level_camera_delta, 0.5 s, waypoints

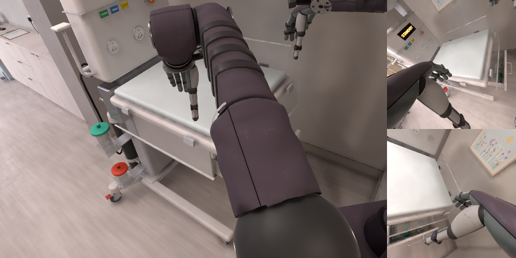R 284 376 782, 0 100 0, -10 0 99, 112, tips 42 -7 141, 22 122 137, 4 116 141, -13 114 135, -28 111 118. L -52 377 547, 0 100 0, 10 0 -99, 114, tips 15 24 137, 21 -109 141, 4 -109 141, -13 -110 136, -28 -111 118. Camera 1628, -9 65 75, 99 13 0

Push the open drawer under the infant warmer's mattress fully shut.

R500500500500500500421t523624442i505537474m500553476r495546477l487525479
